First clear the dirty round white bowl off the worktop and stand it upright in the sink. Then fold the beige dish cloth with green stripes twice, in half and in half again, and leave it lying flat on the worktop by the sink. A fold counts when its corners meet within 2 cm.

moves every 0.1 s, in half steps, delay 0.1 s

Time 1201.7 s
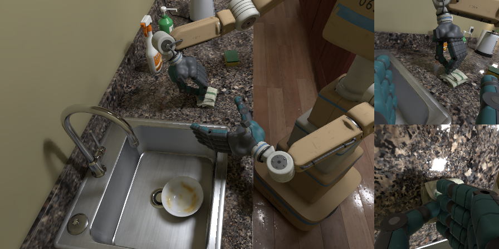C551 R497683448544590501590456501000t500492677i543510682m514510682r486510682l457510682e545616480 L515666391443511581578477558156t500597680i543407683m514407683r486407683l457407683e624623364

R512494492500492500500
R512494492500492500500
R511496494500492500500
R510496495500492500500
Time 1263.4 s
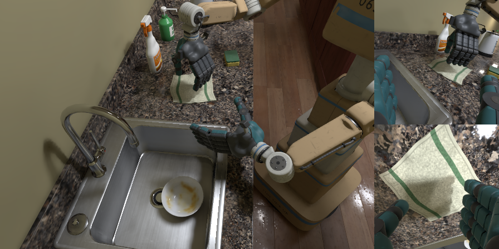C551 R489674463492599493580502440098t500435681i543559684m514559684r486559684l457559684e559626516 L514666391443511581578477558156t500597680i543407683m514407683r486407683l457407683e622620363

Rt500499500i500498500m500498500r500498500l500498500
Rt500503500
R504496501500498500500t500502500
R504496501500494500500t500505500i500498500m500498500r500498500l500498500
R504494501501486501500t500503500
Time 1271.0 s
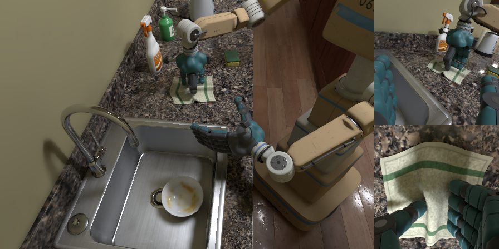C551 R491688464500600501497499600038t500468679i543532683m514532683r486532683l457532683e561631508 L515666391443511581578477558156t500597680i543407683m514407683r486407683l457407683e623621364

R503500494i500497500m500497500r500497500l500497500
R504500496t500502500
Rt500502500i500497500m500497500r500497500l500497500
Rt500502500
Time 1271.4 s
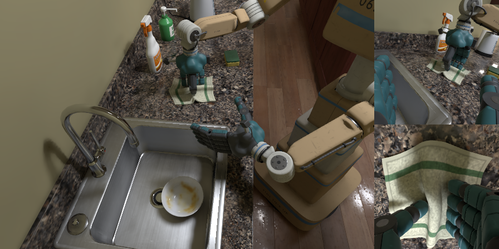C551 R491688463500600501497499600033t500471679i543530683m514530683r486530683l457530683e561631507 L515666391443511581578477558156t500597680i543407683m514407683r486407683l457407683e623621364

Ri500498500m500498500r500498500l500498500
Rt500502500i500498500m500498500r500498500l500498500
R503496500t500502500
hold
Rt500502500i500498500m500498500r500498500l500498500
hold
Rt500502500
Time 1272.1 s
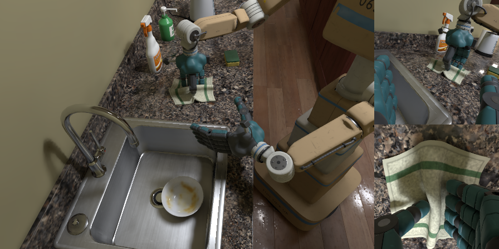C551 R491688463500600500497500600026t500474679i543526683m514526683r486526683l457526683e561631507 L515666391443511581578477558156t500597680i543407683m514407683r486407683l457407683e623621364

Ri500499500m500499500r500499500l500499500
Rt500502500i500499500m500499500r500499500l500499500
R503496500
Ri500499500m500499500r500499500l500499500
hold
R504498498503500500500t500496502i500502501m500502501r500502501l500502501
R506500497t500497502
R505500494t500500501i500501500m500501500r500501500l500501500
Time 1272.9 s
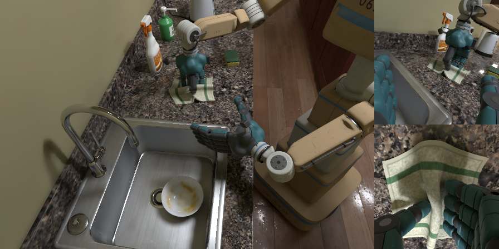C551 R491688462500600502497498600025t500475679i543525683m514525683r486525683l457525683e561631506 L515666391443511581578477558156t500597680i543407683m514407683r486407683l457407683e623621364

Rt500506499i500498500m500498500r500498500l500498500
R506500497t500510497i500495499m500495499r500495499l500495499
R504500496t500516494i500492498m500492498r500492498l500492498
Rt500514494i500493498m500493498r500493498l500493498
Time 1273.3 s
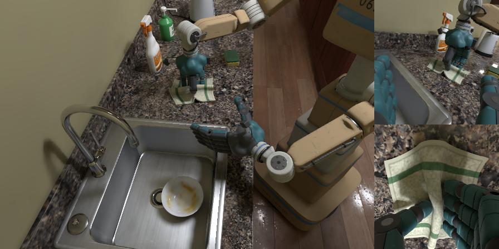C551 R491688462500600502497498600017t500480678i543523683m514523683r486523683l457523683e561631506 L515666391443511581578477558156t500597680i543407683m514407683r486407683l457407683e623621364

R503498497t500512496i500494499m500494499r500494499l500494499
R504498496t500507498i500496500m500496500r500496500l500496500
Rt500503500
Rt500501501
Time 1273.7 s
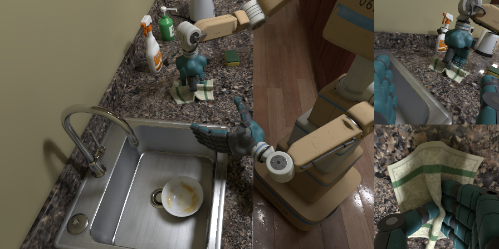C551 R491689461500600502497498600001t500491675i543517682m514517682r486517682l457517682e561632505 L515666391443511581578477558156t500597680i543407683m514407683r486407683l457407683e623621364

Rt500499501
Rt500497502i500499500m500499500r500499500l500499500
R504498498500500500500t500496503i500500501m500500501r500500501l500500501
Rt500494503i500501501m500501501r500501501l500501501
Rt500494503
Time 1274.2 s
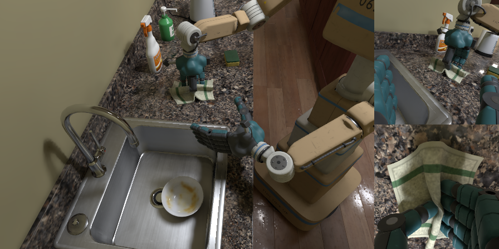C551 R491689461500600502497498600003t500488677i543517682m514517682r486517682l457517682e561632504 L515666391443511581578477558156t500597680i543407683m514407683r486407683l457407683e623621364

Rt500496502
Rt500497502
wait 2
R504500498t500501500i500499500m500499500r500499500l500499500
R503500494t500504499i500498500m500498500r500498500l500498500
R504500493t500509496i500495499m500495499r500495499l500495499
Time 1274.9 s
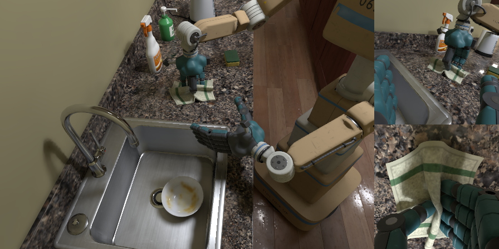C551 R491688461500600502497498600007t500485679i543517683m514517683r486517683l457517683e560632504 L515666391443511581578477558156t500597680i543407683m514407683r486407683l457407683e623621364

Rt500516493i500492498m500492498r500492498l500492498
Rt500515493i500492498m500492498r500492498l500492498
hold
hold
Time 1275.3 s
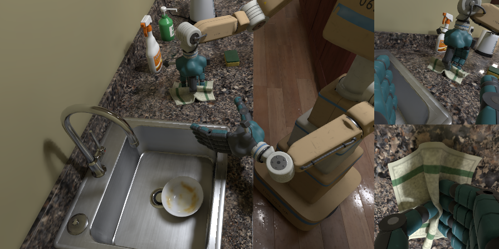C551 R491689460500600502497498600000t500489678i543513683m514513683r486513683l457513683e560632503 L515666391443511581578477558156t500597680i543407683m514407683r486407683l457407683e623621364

Rt500514494l500494498
Ri500494498m500494498r500494498
hold
Rt500515493i500493498m500493498r500493498l500493498
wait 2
R504494501
R503490500497500500500
R501482499496500502500
R501472496493500502500
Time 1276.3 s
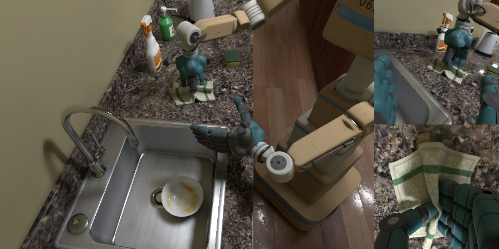C551 R491688460500600501497499600000t500489678i543513683m514513683r486513683l457513683e560632504 L515666391443511581578477558156t500597680i543407683m514407683r486407683l457407683e623621364

R503466494492500503500
R502464491492500503500
R501464490490500502500
R498464487490500502500
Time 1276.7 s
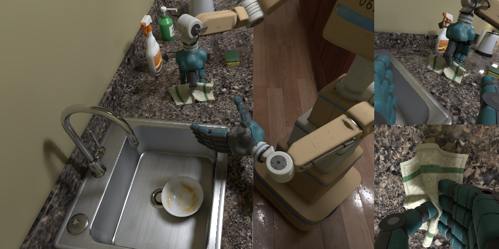C551 R491681458498600495497505600000t500489678i543513683m514513683r486513683l457513683e560630508 L515666391443511581578477558156t500597680i543407683m514407683r486407683l457407683e623621364

R497466486489502500500
R499464483486504501500
R501464484485504502500
R502464486485504502500
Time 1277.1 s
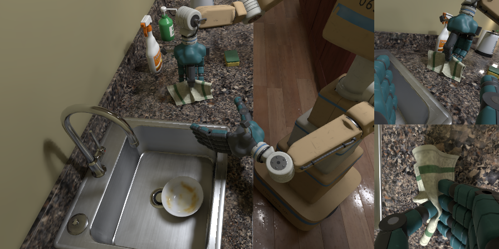C551 R489674454497599485499515599000t500488678i543513683m514513683r486513683l457513683e558626512 L515666391443511581578477558156t500597680i543407683m514407683r486407683l457407683e623621364

R499464483485504502500
R498466476485504502500
R496470475486504501500
R496474475486504501500
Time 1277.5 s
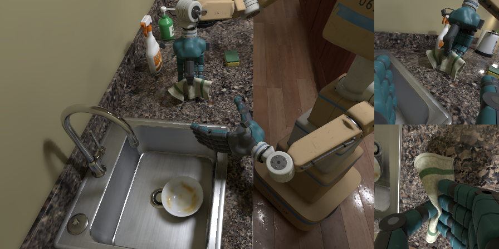C551 R488667449495597474502526597000t500488678i543513683m514513683r486513683l457513683e556624515 L515666391443511581578477558156t500597680i543407683m514407683r486407683l457407683e623621364

R496478475487504502500
R496482475486504501500
R496484475487504499500
R496486475487504499500
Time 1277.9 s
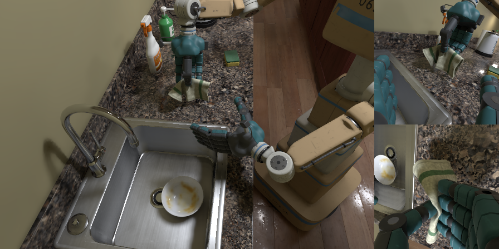C551 R487664444494594465505535594000t500488678i543513683m514513683r486513683l457513683e555623515 L515666391443511581578477558156t500597680i543407683m514407683r486407683l457407683e623621364

R496488472487504499500
R496488472487504499500
R494488468489504498500
R493490466489504498500
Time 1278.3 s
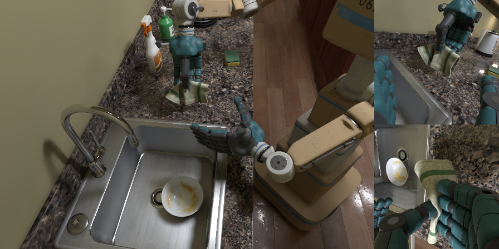C551 R485662438494591458508542590000t500488678i543513683m514513683r486513683l457513683e555623514 L515666391443511581578477558156t500597680i543407683m514407683r486407683l457407683e623621364

R494492468489504500500
R496494472492504500500
R498496479492502500500
R498496485494502500500
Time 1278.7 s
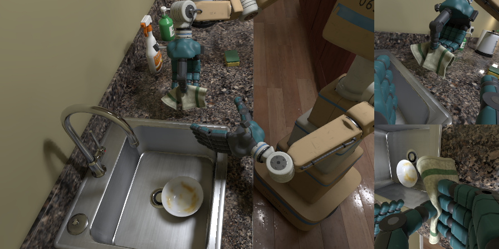C551 R483661431494588452510548587000t500488678i543512683m514513683r486513683l457512683e554623510 L515666391443511581578477558156t500597680i543407683m514407683r486407683l457407683e623621364

R501498493497502500500
hold
R503496500
hold
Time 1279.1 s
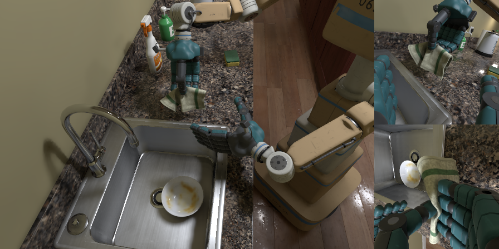C551 R482662430494587450511550586000t500488678i543512683m514513683r486513683l457512683e554623509 L515666391443511581578477558156t500597680i543407683m514407683r486407683l457407683e623621364

hold
hold
hold
hold
